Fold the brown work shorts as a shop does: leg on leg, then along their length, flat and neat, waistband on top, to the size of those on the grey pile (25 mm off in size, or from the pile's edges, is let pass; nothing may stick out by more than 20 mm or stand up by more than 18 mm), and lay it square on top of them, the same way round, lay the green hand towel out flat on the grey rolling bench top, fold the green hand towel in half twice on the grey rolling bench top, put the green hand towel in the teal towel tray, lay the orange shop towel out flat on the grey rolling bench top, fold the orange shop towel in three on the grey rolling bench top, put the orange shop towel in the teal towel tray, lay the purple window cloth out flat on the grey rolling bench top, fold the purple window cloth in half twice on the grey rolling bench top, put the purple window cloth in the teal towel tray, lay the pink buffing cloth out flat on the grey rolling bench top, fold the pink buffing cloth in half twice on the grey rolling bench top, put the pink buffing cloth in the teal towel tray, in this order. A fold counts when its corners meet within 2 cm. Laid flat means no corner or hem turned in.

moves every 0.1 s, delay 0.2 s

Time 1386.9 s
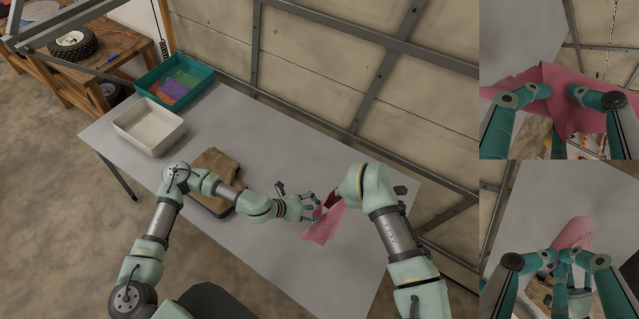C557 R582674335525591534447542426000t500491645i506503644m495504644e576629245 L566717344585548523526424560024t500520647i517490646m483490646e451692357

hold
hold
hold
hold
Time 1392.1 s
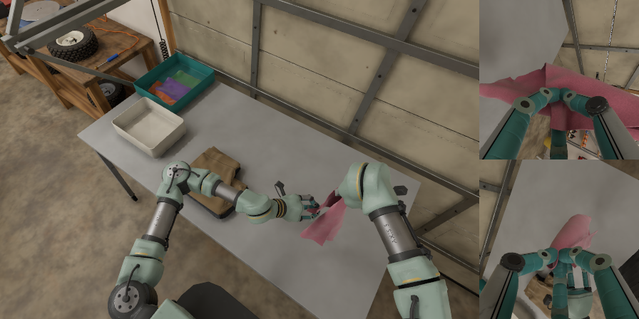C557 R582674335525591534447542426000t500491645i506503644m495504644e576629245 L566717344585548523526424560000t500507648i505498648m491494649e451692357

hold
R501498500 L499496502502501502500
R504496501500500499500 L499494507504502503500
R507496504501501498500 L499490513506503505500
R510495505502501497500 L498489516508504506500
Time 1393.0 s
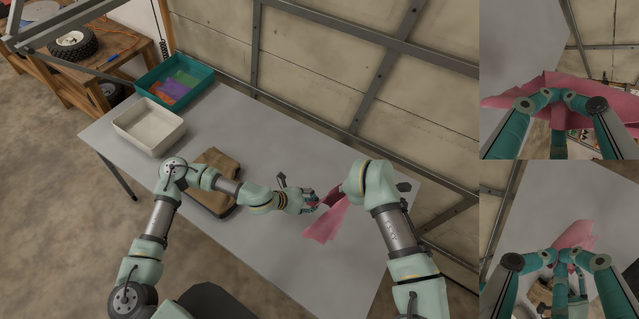C557 R587672338529589536448546428000t500491645i506503644m495504644e575630247 L566713351581553524537421550000t500507648i505498648m491494649e450682356

R512499513503502495500 L500485522511506508500
R512500513502501496500 L501485521511506509500t500487493
R511501513502501496500 L501485521512506509500
R511502512502501496500 L501484521512506509500
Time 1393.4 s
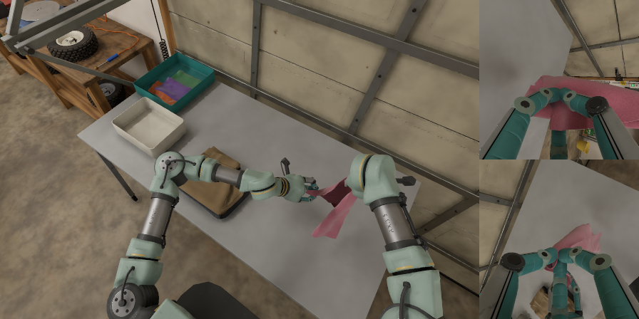C557 R592672343534586537449551430000t500491645i506503644m495504644e573632251 L566708359578558525548420535000t500507648i505498648m491494649e450674355

R510502511503502496500 L500485522511506509500
R509501511503502496500 L499486522511506509500
R508501512503502495500 L499487522511506508500
R508502513502501495500 L499486522512506508500
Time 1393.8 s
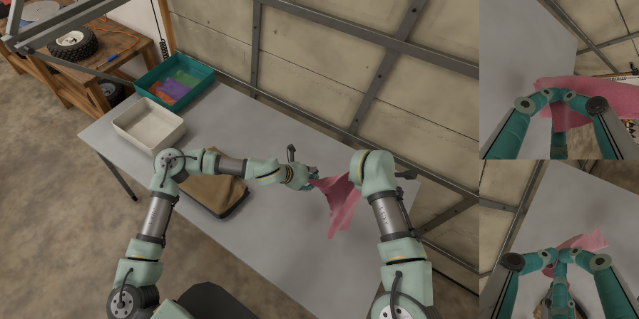C557 R596673348539583539450555432000t500491645i506503644m495505644e572634255 L566703368573563528560422520000t500507648i505498648m491494649e453667353

R507503514502501495500 L500485522511506508500
R507504515502501496500 L501484521511506509500
R507504516503502496500 L501485521511506509500
R506505516503502496500 L500485521512506509500
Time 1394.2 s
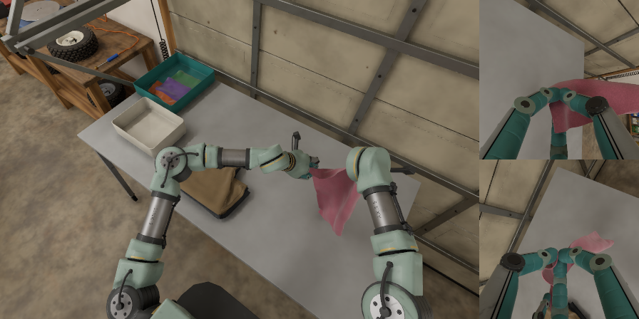C557 R599674354544580540453559435000t500491645i506503644m495505644e570637260 L566699377568566531569427504000t500507648i505498648m491494649e456663351

R506505515503502495500 L499485522512506508500
R506506514502501495500 L498485523512506508500
R506506513502501495500 L500485522511506508500
R506506512502501496500 L501484522511505508500
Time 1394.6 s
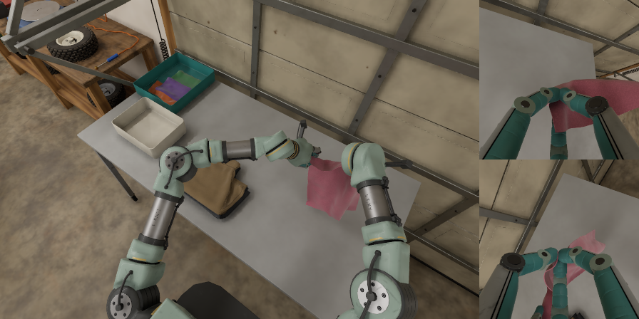C557 R602676360549576542454564438000t500491645i506503644m495505644e567641266 L566694385563569536576436489000t500507648i505498648m491494649e460659348

R507505512502502496500 L502486520511505508500
R508504511502502496500 L500488518510505507500
R506503509502501497500 L500491514508504506500
R503502506502500498500 L499493510506503504500
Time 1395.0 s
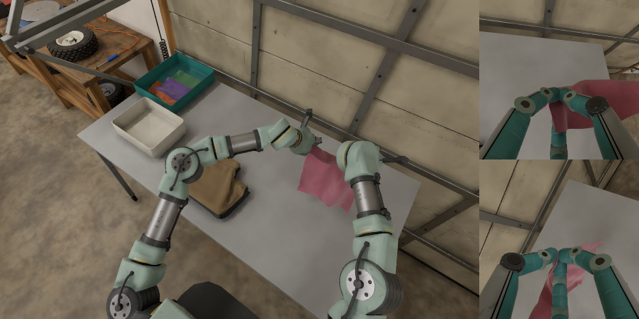C557 R605678366554573542457567440000t500491645i506503644m495505644e564646271 L566689394558570541581447475000t500507648i505498648m491494649e466657346

R501501502 L499495504
hold
hold
hold
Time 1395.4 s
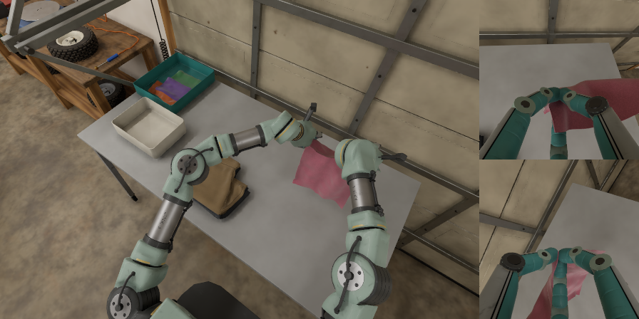C557 R606679369556571543458569441000t500491645i506503644m495505644e563648273 L566687398557570543582453469000t500507648i505498648m491494649e468657345

hold
hold
hold
hold
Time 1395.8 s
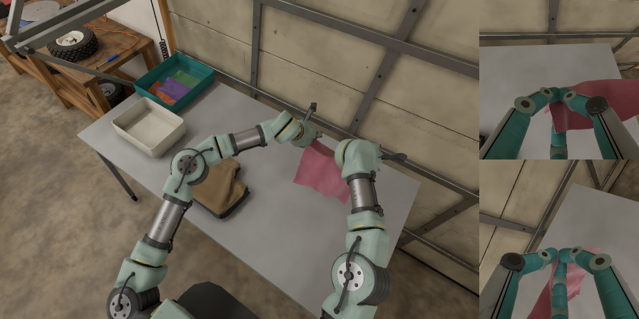C557 R606679369556571543458569441000t500491645i506503644m495504644e564648273 L566687398557570543582453469000t500507648i505498648m491494649e468657345

hold
R499499496
hold
R499499496
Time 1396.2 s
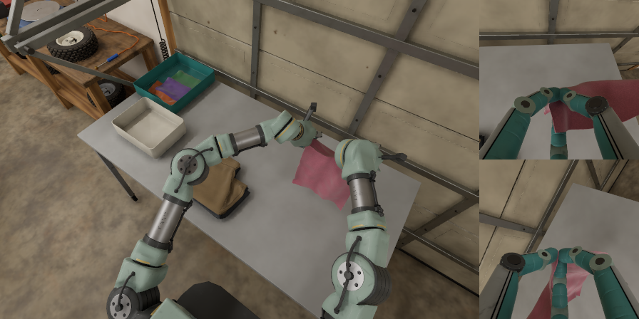C557 R606679369556571543458569441000t500491645i506503644m495504644e564648273 L566687398557570543582452469000t500507648i505498648m491494649e468657345

hold
hold
hold
hold
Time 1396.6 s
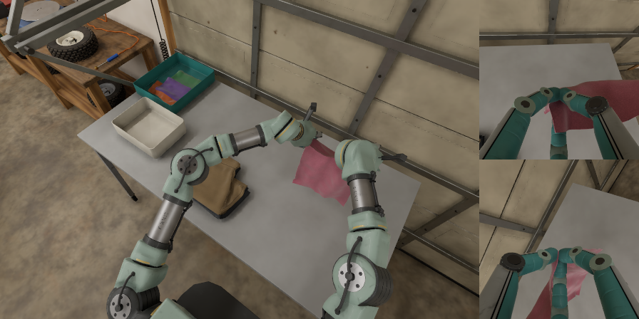C557 R606679368556571543458569441000t500491645i506503644m495504644e564648273 L566687398557570543582452469000t500507648i505498648m491494649e468657345

L499499497
hold
hold
hold
